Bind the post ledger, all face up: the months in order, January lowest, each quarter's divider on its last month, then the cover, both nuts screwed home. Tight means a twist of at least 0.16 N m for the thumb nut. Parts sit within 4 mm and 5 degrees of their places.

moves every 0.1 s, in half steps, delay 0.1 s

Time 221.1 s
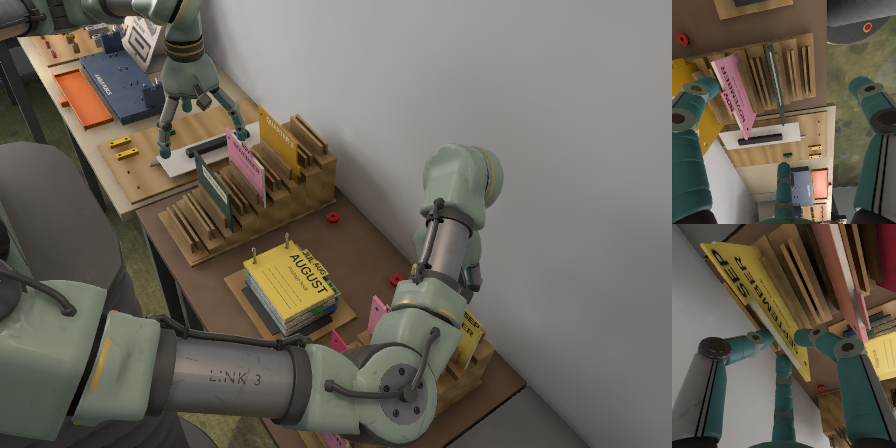C547 R549669377507600505409504541023t500480646i517510647m483509646e518626311 L447654447500600500443500418138t500577647i567462646m433462647e385613475

Rt500504500i496497500m504498500 L503498495
Rt500505500i496497500m504498500
Rt500505500i495498500m504498500 L503496495
Ri495498500m504498500
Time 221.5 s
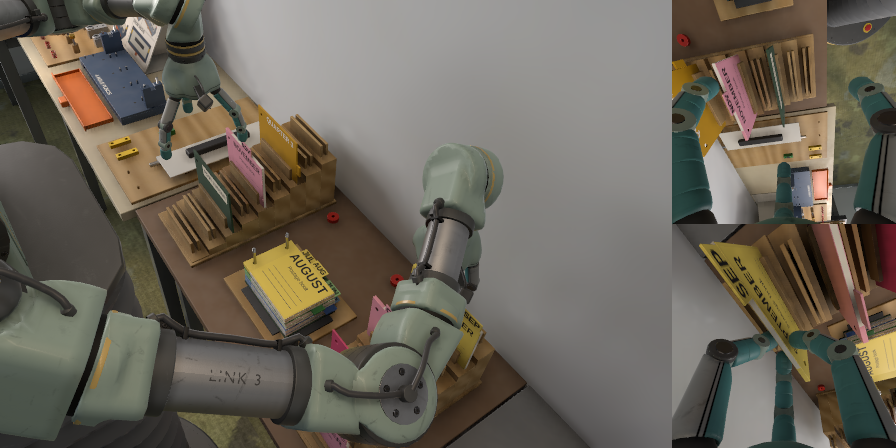C547 R549669377507600505409504541013t500486646i512507647m487507646e518626311 L447654447500600500443500418138t500577647i567462646m433462647e385613475

Rt500499500i500500499m504498500
Ri500500499m505498500 L500498496
Rm505497500 L502498496
R497496496m506497500 L503498495
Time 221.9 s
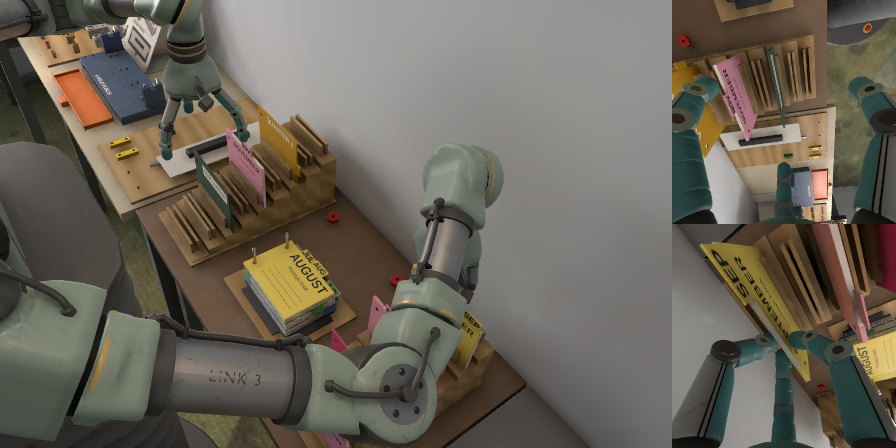C547 R549669377507600505409504541010t500487647i512507647m490506647e518626311 L448654447500600500443500418138t500577647i567462646m433462647e386613475

R497492496t500505498i493496497m507497496
R497486496t500515492i481489488m518490486 L503496495
R498464499t500523486i471484477m527485475 L503496495501500498500
R496436504t500522486i468483474m529485474 L504496493501502498500
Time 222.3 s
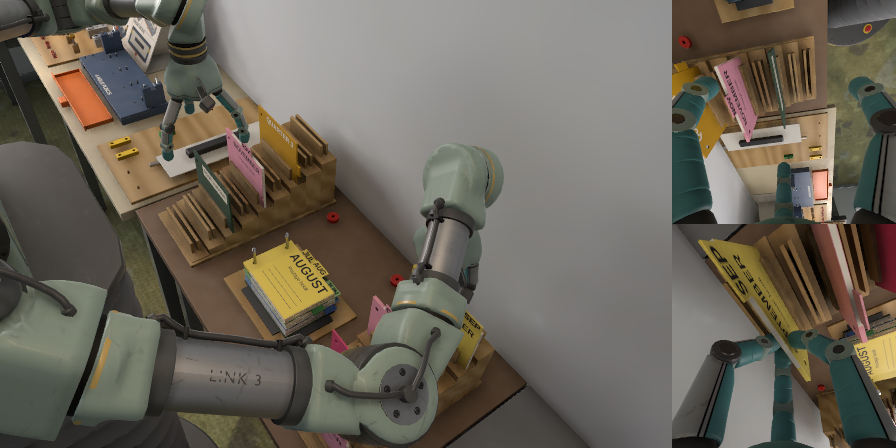C547 R549669377507600505409504541006t500489646i512506647m493502647e518625311 L448654446500600500443500418138t500577647i567462646m433462647e387613475

R488400516t500521486m528486475 L507494486502508492500e508520493
R477372529501502498500 L516492477502514483500
R460356545500504500500 L529488459503524470500
R445356557500510504500i470483476m528487476e518392558 L543486445506534461500
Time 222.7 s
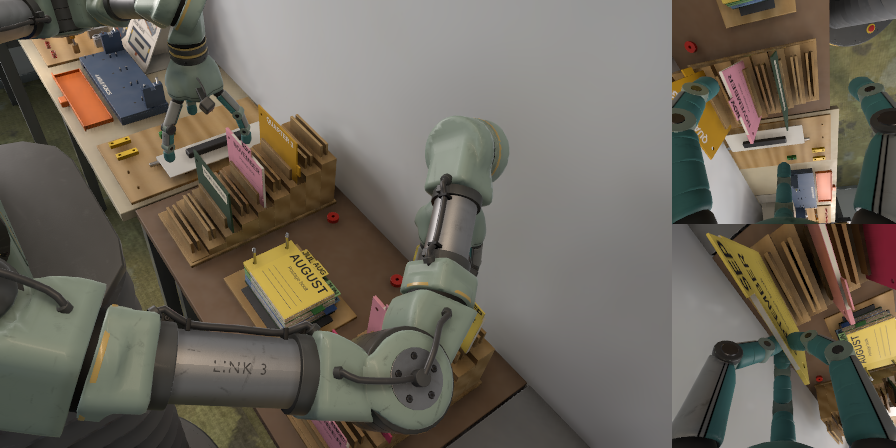C547 R548657379507600505409504542001t500492644i510505646m495501645e521618312 L450654445503600500441502419138t500577647i567462646m433462647e387614474

R426382564504522515500 L553482435508542453500
R411418563505534525500 L558480428508544448500e525590454
R404460555509550536500 L563480426509546446500e526604444
R404490546510558543500i470483475 L568480422510546445500e529616427
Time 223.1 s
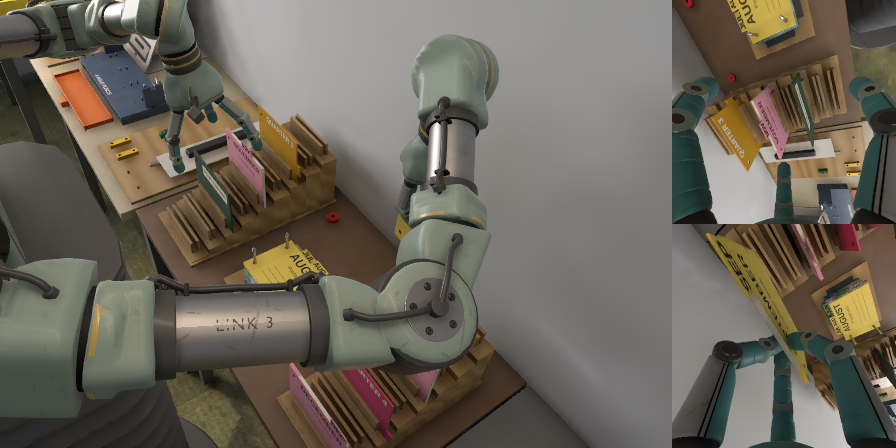C547 R540640387504600506412501547001t500492644i511505646m495501645e523603319 L456652438521598501430516430138t500577647i567462646m433462647e390624470

R414514533512566548500 L569480420510546445500e531622415
R427528522513568551500 L570480418510546445500e530628399
R437538514513570551500 L570482418509546446500e529628383
R445542508513570551500 L570482421509546446500e527626368
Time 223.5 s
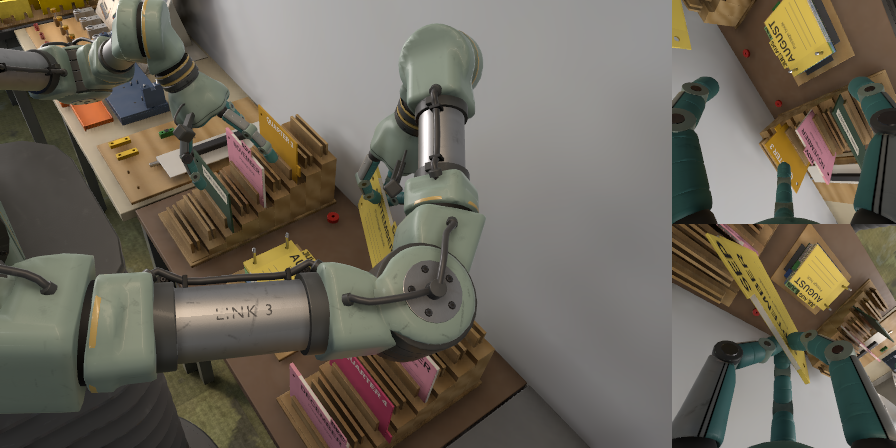C547 R526638395486598513432481570001t500492644i511505646m495501645e523603320 L468649426548588496423540450138t500577647i567462646m433462647e394641459

R448542506512568548500m528486475 L570488426508544448500
R450542506513566546500 L570496435509540451500
R457536505511558541500 L571512448508534457500
R464528505510548534500 L570524459507528463500
